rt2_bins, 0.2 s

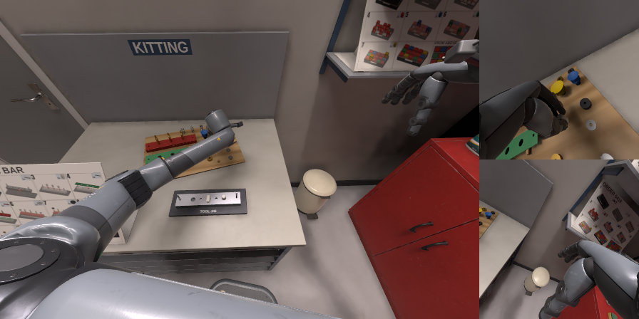R 522 -295 1266, 0 0 -100, 100 0 0, 96, tips 17 -13 122, 29 106 123, 6 107 125, -18 107 121. L 705 218 920, 1 0 -100, -85 -53 0, 8, tips 17 -34 123, 25 -58 125, 6 -58 125, -13 -42 57. Base. Head 10 50. Camera 127 13 1500, 63 11 -77, 17 -98 0

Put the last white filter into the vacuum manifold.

0 128 128 128 128 128 128 0 128 128 128 128 128 128 128 128 128 128 128 128 95 130 135 128 127 130 255 128 127 128 128 128 128 128 128 128 128 128 128 128 128 128 128 128
